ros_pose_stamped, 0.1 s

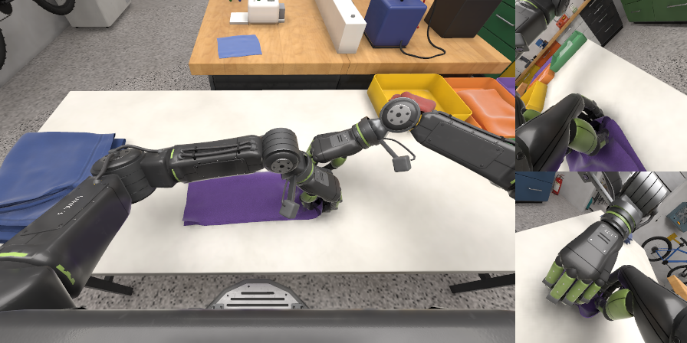R 414 -155 39, 0 13 -99, -1 99 13, 0, tips 15 44 122, 21 58 126, 4 55 125, -12 51 121, -27 53 109. L 332 -145 14, 3 1 -100, 7 100 1, 16, tips 16 -37 120, 21 -65 123, 4 -71 124, -12 -70 122, -28 -72 109. Base. Head 0 55. Camera 94 -2 511, 57 0 -82, 0 -100 0
right_pose: {position: {x: 0.4142, y: -0.1547, z: 0.0391}, orientation: {x: -0.007, y: 0.998, z: 0.065, w: 0.001}}
right_gripper: {position: 0.0000}
right_thumb: {thumb_x: 0.0154, thumb_y: 0.0440, thumb_z: 0.1222}
right_index: {index_x: 0.0212, index_y: 0.0577, index_z: 0.1256}
right_middle: {middle_x: 0.0040, middle_y: 0.0546, middle_z: 0.1246}
right_ring: {ring_x: -0.0122, ring_y: 0.0510, ring_z: 0.1215}
right_little: {little_x: -0.0272, little_y: 0.0532, little_z: 0.1087}
left_pose: {position: {x: 0.3325, y: -0.1445, z: 0.0139}, orientation: {x: 0.037, y: 0.999, z: 0.004, w: 0.017}}
left_gripper: {position: 0.0156}
left_thumb: {thumb_x: 0.0164, thumb_y: -0.0374, thumb_z: 0.1202}
left_index: {index_x: 0.0208, index_y: -0.0652, index_z: 0.1234}
left_middle: {middle_x: 0.0040, middle_y: -0.0708, middle_z: 0.1239}
left_ring: {ring_x: -0.0125, ring_y: -0.0701, ring_z: 0.1218}
left_little: {little_x: -0.0278, little_y: -0.0719, little_z: 0.1089}
base: {forward: 0.0000, left: 0.0000, turn_left: 0.000}
head: {pan: -0.001, tilt: 0.961}

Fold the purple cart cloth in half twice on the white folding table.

right_pose: {position: {x: 0.4145, y: -0.1548, z: 0.0393}, orientation: {x: -0.007, y: 0.998, z: 0.065, w: 0.001}}
right_thumb: {thumb_x: 0.0165, thumb_y: 0.0532, thumb_z: 0.1188}
right_index: {index_x: 0.0204, index_y: 0.0479, index_z: 0.1221}
right_middle: {middle_x: 0.0042, middle_y: 0.0521, middle_z: 0.1236}
right_ring: {ring_x: -0.0122, ring_y: 0.0516, ring_z: 0.1215}
right_little: {little_x: -0.0271, little_y: 0.0532, little_z: 0.1087}
left_pose: {position: {x: 0.3314, y: -0.1463, z: 0.0129}, orientation: {x: 0.019, y: 1.000, z: 0.002, w: 0.018}}
left_gripper: {position: 0.0094}
left_thumb: {thumb_x: 0.0167, thumb_y: -0.0411, thumb_z: 0.1203}
left_index: {index_x: 0.0208, index_y: -0.0614, index_z: 0.1235}
left_middle: {middle_x: 0.0040, middle_y: -0.0676, middle_z: 0.1242}
left_ring: {ring_x: -0.0125, ring_y: -0.0656, ring_z: 0.1218}
left_little: {little_x: -0.0278, little_y: -0.0680, little_z: 0.1089}
base: {forward: -0.0001, left: 0.0000, turn_left: 0.000}
